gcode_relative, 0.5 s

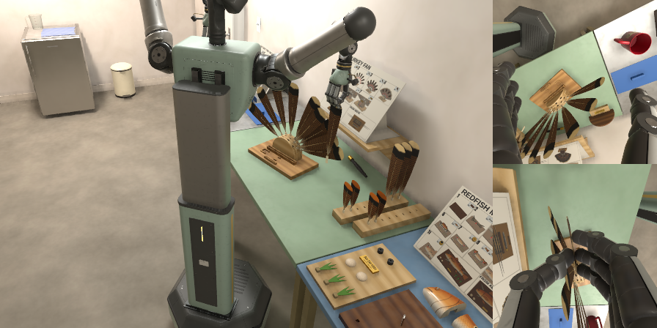R 254 -454 440, -9 3 -100, -73 68 8, 0, tips 0 -8 145, 23 6 147, 0 7 146, -23 8 147. L 479 199 563, 0 0 -100, 99 16 0, 126, tips 0 76 145, 23 -74 147, 0 -74 147, -23 -74 147. Base. Camera -1320 -554 1120, 80 25 -54, 31 -95 1

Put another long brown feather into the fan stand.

T1 G91 G1 X51.3 Y84.5 Z29.0 A0.9 B-1.2 C5.0 S0.0
